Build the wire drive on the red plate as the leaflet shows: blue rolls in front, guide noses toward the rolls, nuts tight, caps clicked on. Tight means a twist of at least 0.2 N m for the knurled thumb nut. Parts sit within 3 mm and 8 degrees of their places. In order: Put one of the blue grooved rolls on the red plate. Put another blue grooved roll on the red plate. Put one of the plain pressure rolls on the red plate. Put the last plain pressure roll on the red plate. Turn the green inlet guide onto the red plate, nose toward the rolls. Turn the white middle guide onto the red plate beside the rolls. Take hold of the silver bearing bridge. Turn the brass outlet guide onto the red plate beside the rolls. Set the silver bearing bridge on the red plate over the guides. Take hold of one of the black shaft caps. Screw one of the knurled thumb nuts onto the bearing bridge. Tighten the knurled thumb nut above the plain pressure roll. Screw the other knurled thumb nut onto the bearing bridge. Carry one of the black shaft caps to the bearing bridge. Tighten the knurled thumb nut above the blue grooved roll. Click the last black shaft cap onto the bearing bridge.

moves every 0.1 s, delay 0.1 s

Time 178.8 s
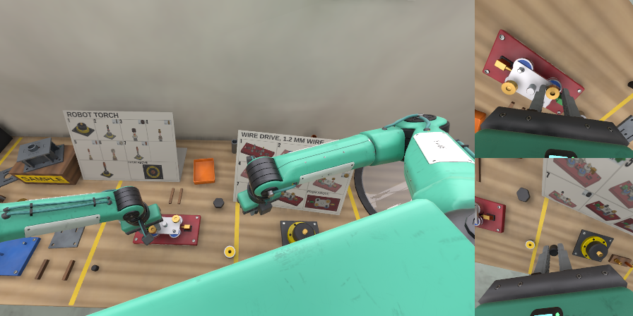C553 R514658318497600504591501541017e606592333 L428687313500600500420500440033e361585268 E482553

L500499499501445501500e499514490
L500499499500445500500
L501499500501445500500
L501499499501445500500
L501499499501445500500e501514490
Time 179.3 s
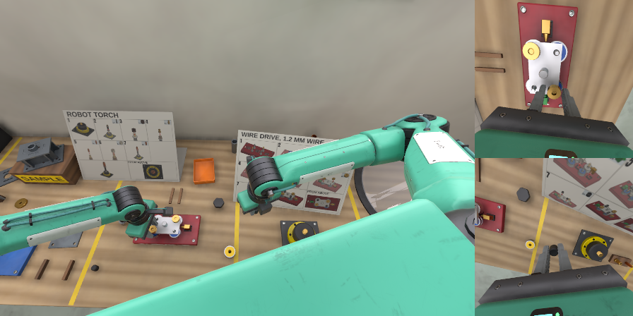C553 R514658318497600504591501541017e606592333 L428687314500600501507501400033e361593261 E482553

L500499499500445500500
L500500499500444500500
L501499499501444500500
L501499499501445501500e503514491
L501499499501445501500
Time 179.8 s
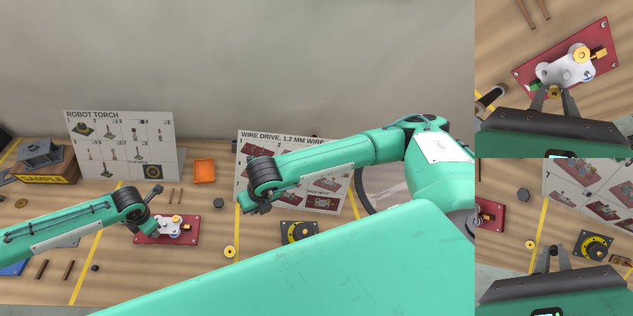C553 R514658318497600504591501541017e606592333 L428687313500600500588500452033e361600256 E482553

L501499499501444500500
L501499499501445500500e504514489
L500499499501445500500
L501499500501444500500
L501500499501444500500e507516490
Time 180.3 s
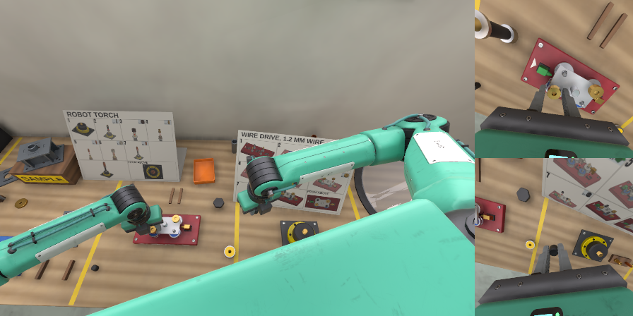C553 R514658318497600504591501541017e606592333 L428687314500600500587500549033e364608249 E482553

L501499499501445500500
L500499499501445500500
L500499499501448500500e508515490
L500499499500467500500
L501499500500487500500
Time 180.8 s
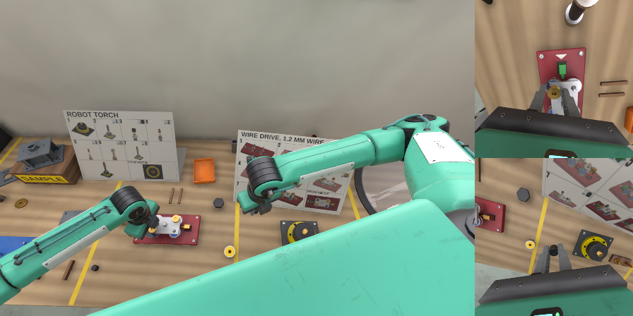C553 R514658318497600504591501541017e606592333 L428686314500600500517500598033e367615244 E482553

hold
L501499499501500500467
L500499499
hold
hold
L500499499500504500500
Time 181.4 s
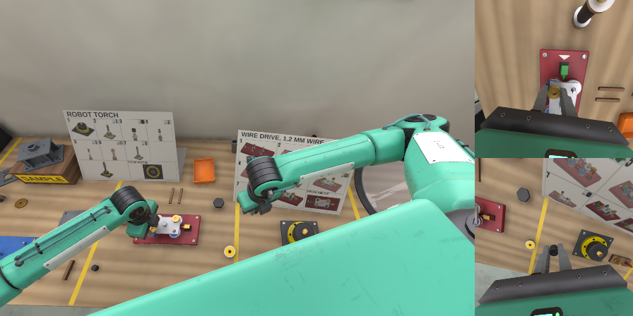C553 R514658318497600504591501541017e606592333 L428687314500600501515499599025e367616244 E482553

L500499499500523500500
L500499499500543500500
L500499499499553500500e493483514
L500499499499555500500
L500499499499555500500
